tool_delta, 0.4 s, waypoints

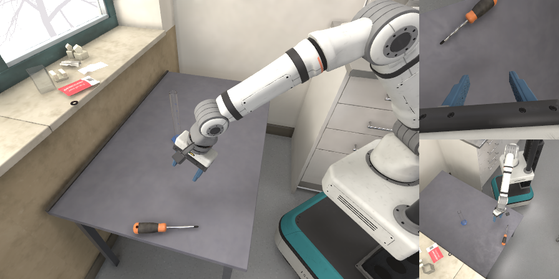R -69 536 429, -33 94 8, -81 -33 49, 66. Camera 713, 0 69 72, 100 0 0

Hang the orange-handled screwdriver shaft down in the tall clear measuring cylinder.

R572501552502507555500
